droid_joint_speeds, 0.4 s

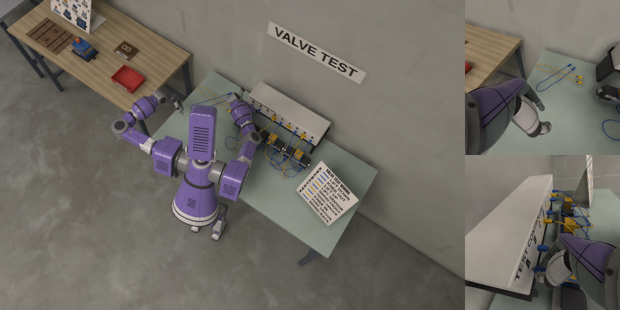R joints 84 3 -63 57 20 -106 164, 644 -85 183, 61 3 -79, -31 -91 -28, 1, tips 16 36 123, 16 59 124, 6 45 63, -10 44 56. L joints 86 87 -71 113 94 -62 61, 419 308 243, -17 -59 -79, -85 -32 42, 14, tips 15 -26 124, 15 -68 125, 6 -44 74, -10 -40 66. Torso joints 494. Base. Camera -591 -366 2198, 39 12 -91, 35 -94 2

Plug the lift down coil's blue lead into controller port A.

[0.06, -0.12, 0.00, -0.27, -0.03, 0.07, 0.02, 1.00, 0.001, 0.003, 0.000, 0.002, -0.006, -0.001, 0.000, 0.000, 0.000, 0.000, 0.000, 0.000, 0.00, -0.01, 0.00, -0.01, 0.00, 0.00, 0.00, 0.85, 0.000, 0.000, 0.000, 0.000, 0.000, 0.000, 0.000, 0.000, 0.000, 0.000, 0.000, 0.000, 0.000, 0.000, 0.000, 0.000]
